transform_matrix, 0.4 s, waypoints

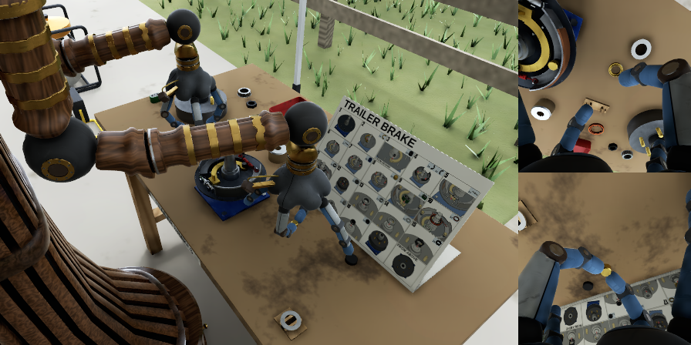R 443 -368 109, 0 0 -100, 94 34 0, 12, tips 0 -15 163, 131 0 168, 0 16 163, -131 0 168. L 433 67 154, 0 -1 -100, -94 35 0, 61, tips 0 40 172, 145 0 158, 0 -40 172, -144 0 160. Base. Camera 22 -794 797, 45 60 -66, 81 -59 0
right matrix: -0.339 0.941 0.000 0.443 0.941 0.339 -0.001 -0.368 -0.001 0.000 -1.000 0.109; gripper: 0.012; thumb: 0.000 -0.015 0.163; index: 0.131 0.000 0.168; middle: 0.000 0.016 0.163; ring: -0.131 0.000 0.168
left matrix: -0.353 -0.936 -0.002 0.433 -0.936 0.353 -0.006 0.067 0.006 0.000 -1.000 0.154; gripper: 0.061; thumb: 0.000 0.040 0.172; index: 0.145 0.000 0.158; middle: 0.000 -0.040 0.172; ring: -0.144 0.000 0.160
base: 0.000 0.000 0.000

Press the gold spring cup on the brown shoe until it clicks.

right matrix: -0.340 0.941 -0.001 0.443 0.941 0.340 0.001 -0.294 0.001 -0.001 -1.000 0.133; gripper: 0.000; thumb: 0.000 -0.013 0.161; index: 0.132 0.000 0.168; middle: 0.000 0.013 0.161
left matrix: -0.272 -0.962 -0.004 0.429 -0.962 0.272 0.000 0.220 0.001 0.004 -1.000 0.154; thumb: 0.000 0.041 0.172; index: 0.146 0.000 0.157; middle: 0.000 -0.041 0.173; ring: -0.146 0.000 0.158
